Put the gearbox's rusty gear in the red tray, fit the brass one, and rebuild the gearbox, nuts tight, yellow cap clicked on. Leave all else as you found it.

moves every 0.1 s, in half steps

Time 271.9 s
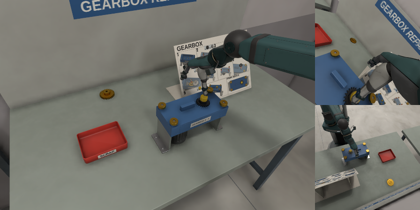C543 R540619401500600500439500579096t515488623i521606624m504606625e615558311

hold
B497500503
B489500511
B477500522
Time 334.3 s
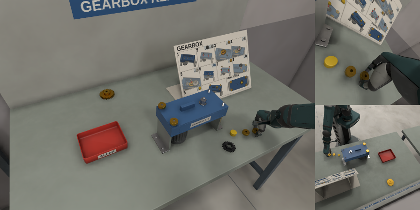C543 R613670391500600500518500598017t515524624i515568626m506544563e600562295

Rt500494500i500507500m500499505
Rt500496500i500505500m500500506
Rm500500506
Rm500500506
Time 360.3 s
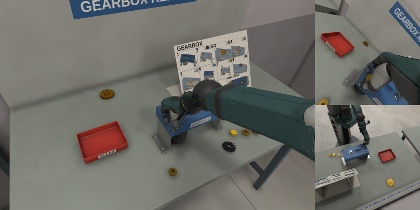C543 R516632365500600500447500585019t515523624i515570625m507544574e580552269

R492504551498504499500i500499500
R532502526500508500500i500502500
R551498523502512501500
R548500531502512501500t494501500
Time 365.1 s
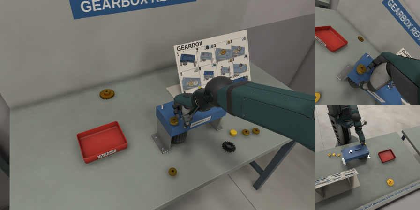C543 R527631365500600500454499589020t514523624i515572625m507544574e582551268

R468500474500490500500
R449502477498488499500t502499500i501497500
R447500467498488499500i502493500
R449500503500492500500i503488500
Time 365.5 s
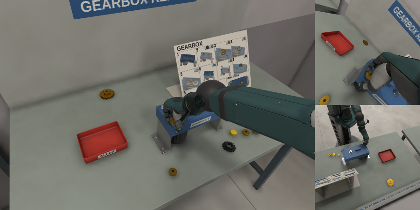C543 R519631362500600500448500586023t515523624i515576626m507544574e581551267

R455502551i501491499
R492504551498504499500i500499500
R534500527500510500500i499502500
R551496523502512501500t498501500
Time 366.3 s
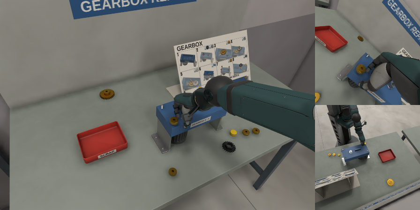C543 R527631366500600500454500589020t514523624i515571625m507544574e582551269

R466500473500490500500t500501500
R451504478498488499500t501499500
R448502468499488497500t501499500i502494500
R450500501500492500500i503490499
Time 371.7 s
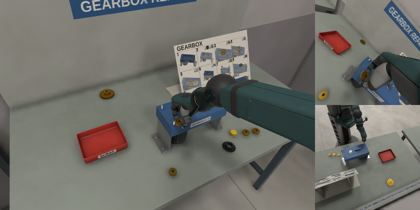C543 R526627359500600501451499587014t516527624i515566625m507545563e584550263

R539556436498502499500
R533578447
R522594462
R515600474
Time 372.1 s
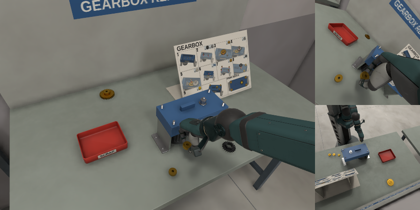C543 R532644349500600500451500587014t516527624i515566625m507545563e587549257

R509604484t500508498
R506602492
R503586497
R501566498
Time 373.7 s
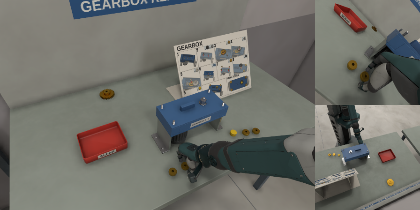C543 R533670347500600500451500587025t515519624i515575626m506544572e579553272

hold
R500480500
R500458500
R500430500
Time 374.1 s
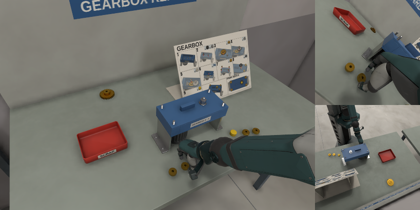C543 R533664347500600500451500587025t515519624i515574626m507544574e581551269

R500410504
R501396509
R501392518501500498500t500505500i500495500
R505396530501502498500t501504500i501494499
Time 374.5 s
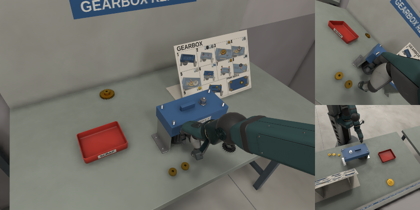C543 R533641350501600501451500587021t515522624i515572626m507544574e587549258

R508404544501502498500t500504500i500496499
R509416562502502496500t500504499i500494499
R511432578502502494500t500499500i500501500
R513456594504502495500t500504499i501496499
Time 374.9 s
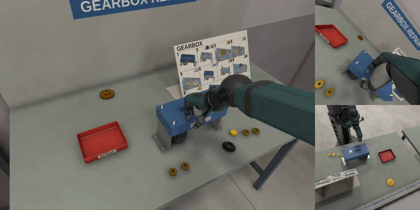C543 R535625364504600502453500588016t515524624i515568625m507544574e587549260

R516478602504502495500t500499500i500502500
R517494605505502493500
R516506597505500493500
R513518573
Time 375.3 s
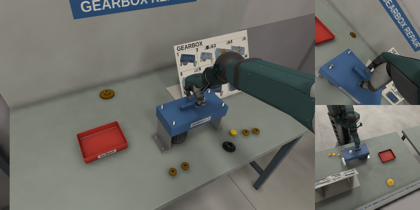C543 R538624385508600504454500589017t515524624i515569625m507544574e582554276

R508530544
R505536519503500499500
R503536508
R502524501
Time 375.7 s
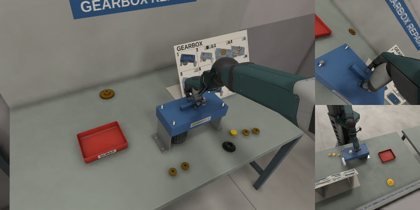C543 R539631389509599505454500589017t515524624i515569625m507544574e580556282

R501510498
R501502498
R500502500
hold
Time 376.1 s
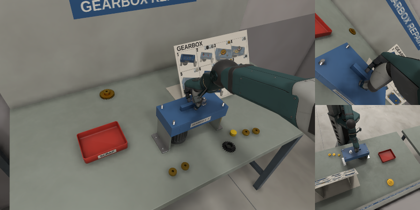C543 R539632389509599505454500589017t515524624i515569625m507544574e580556282

hold
Rt500504501i500497501
hold
Rt500504500i500496500
Rt500506500i500494500
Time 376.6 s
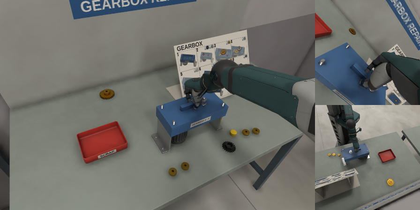C543 R539632389509599505454500589012t515528625i515566626m507544574e580556283

Ri500494500
Rt500504500i501494500
Rt500505500i501493500
Rt500501500i501494500
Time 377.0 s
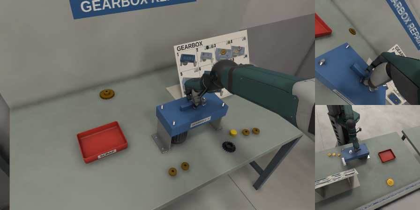C543 R539632389509599505454500589004t515532625i516559626m507544574e580556283

Rt500502499i500497499
Rt500508497i501493497m500500499
Rt501513496i502488495m500500497
Rt501514496i502487495
Ri502487495m500500497
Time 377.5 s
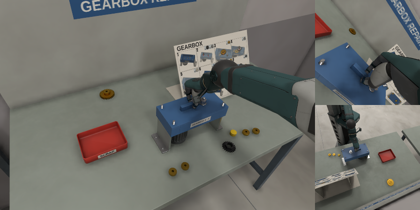C543 R539632389509599505454500589002t515534624i516557625m507544571e580556283

Rm500500497
Rm500500497
Rm500500497
hold
R500498500m500500497
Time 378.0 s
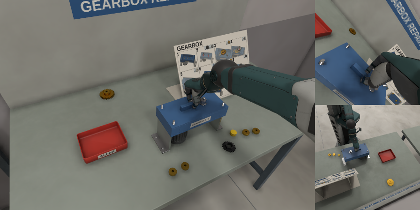C543 R539632389509599505454500589002t515534624i516557625m507544567e580556283

R500492500
R500484500m500500497
R500478500
R501476498
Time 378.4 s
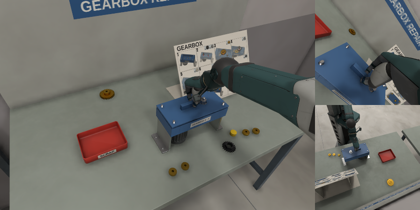C543 R539630389509599505454500589002t515534624i516557625m507544564e580556282

R500474500m500501499
R500474500
R500472500
R501466498
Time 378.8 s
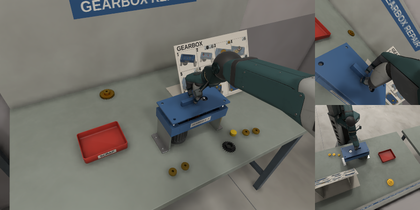C543 R539625389509599505454500589003t515534624i516557625m507545563e581556281

R501462498
R503462499
R517468507500504500500
R535476515500508500500
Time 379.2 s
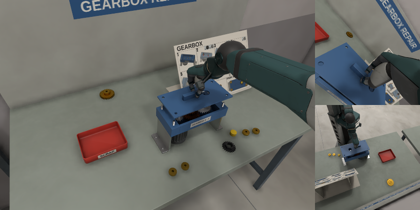C543 R540618390509599505455500589003t515534624i516557625m507545563e581555280

R558482522500512500500
R575484527500516500500
R585486531500518500500
R586490533500516500500
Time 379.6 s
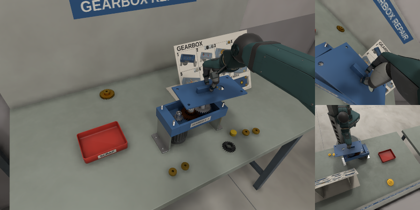C543 R555615395509600504465500594003t515534624i516557625m507545563e584555282

R587494531501516498500
R588494532500516500500
R588492532500516500500
R588492532500516500500
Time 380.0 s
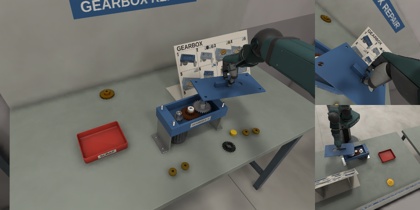C543 R573614402509600502477500597003t515534624i516557625m507545563e588557286

R587498531500516500500
R587502531501514498500
R587514531501514498500
R583522530500514500500
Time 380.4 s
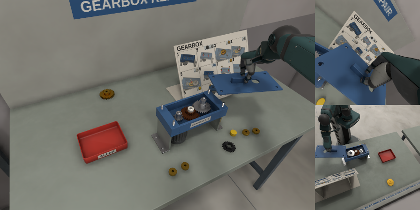C543 R591616409510599501488500599003t515534624i516557625m507545563e592560292

R577534528500514500500
R574544526503512499500
R564556522503510499500
R555564518500508500500
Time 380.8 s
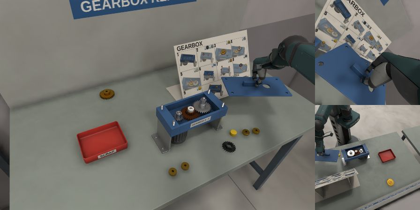C543 R605624415510600500496500600003t515534624i516557625m507545563e597564298

R543570516500506500500
R536576513500506500500
R527578507
R522582505503504499500
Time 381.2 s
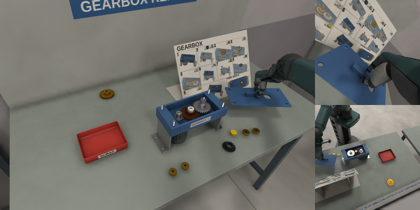C543 R614643418510600499501501600003t515534624i516557625m507545563e600569304

R514582502
R508582501
R504572500500500500500
R501560498
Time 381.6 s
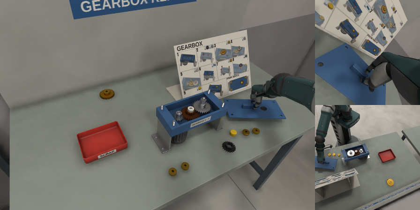C543 R616661419510599500502500600003t515534624i516557625m507545563e601574309

R500542500
R500528500t501510497i501491497
R501514498t500504499i500497499
R499502497t500499500i500501500
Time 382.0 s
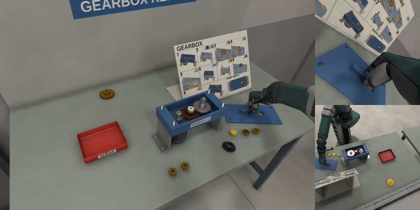C543 R616668419510599500502500600003t515533624i516557625m507545563e602576312

Rt500497500i500503500
Rt500495500i500504500
R500500500t500490500i499511500m500498503
Rt500493500m500499503
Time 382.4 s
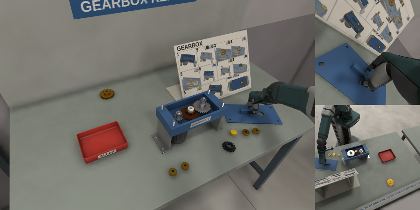C543 R616668419510599500502500600012t515528625i516564626m507544564e602576312

Ri500506500m500499507
Ri500501500m499499507
Rm499500506
Rm500500502
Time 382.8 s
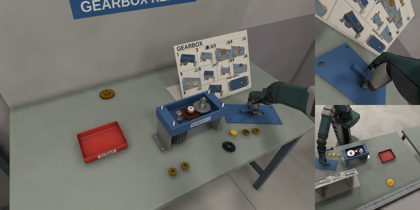C543 R616668419510599500502500600018t515524624i515570626m506543571e602576312

Rt500501500m500500502
Rm500500502
hold
Rm500501501
R500496500
R500480500
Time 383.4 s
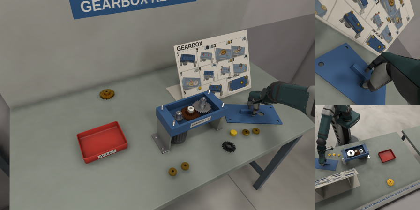C543 R616668419510599500502500600017t515525624i515570626m506543574e602576312

R498458499t500497500i500502500
R491432496
R480414492500498500500
R461406484499496502500
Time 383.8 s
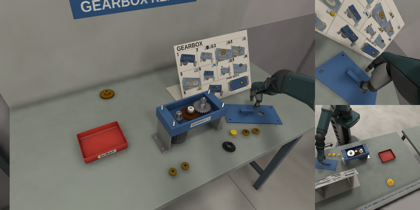C543 R613652417510600500501500600021t515522624i515572626m506544574e600571307

R442410478499494502500
R427422472499492502500
R416434467498490504500
R409444464498490504500
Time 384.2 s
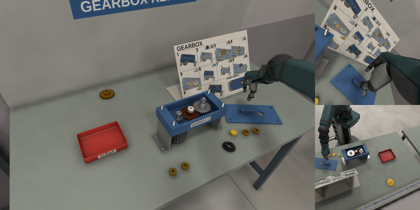C543 R597636411508600501495500600021t515522624i515572626m506544574e595563297

R405450463498488504500
R401458461498488504500
R395464461498486504500
R395470461498486504500
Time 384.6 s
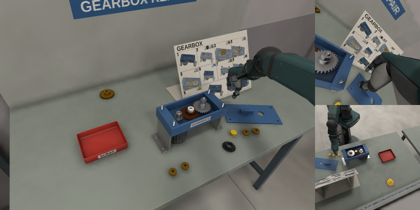C543 R579628404505600501486500599021t515522624i515572626m506544574e589558289

R395474461498486504500
R393480460498486504500
R391486459498484504500
R393498460498484504500
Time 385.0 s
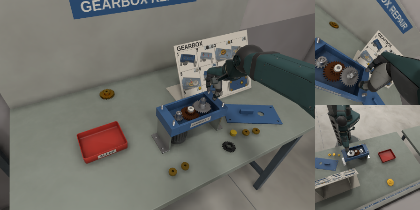C543 R554623394503600501473500596021t515522624i515572626m506544574e585556283

R399512462498486504500
R420536469498490504500
R446556478498494504500
R470556490499496502500
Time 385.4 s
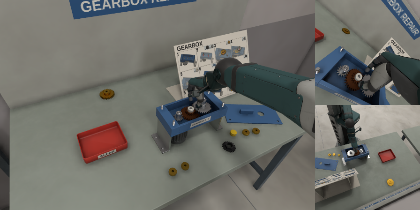C543 R540631389500600500467500594021t515522624i515572626m506544574e581556282

R486546496
R496528498
R498512499
hold
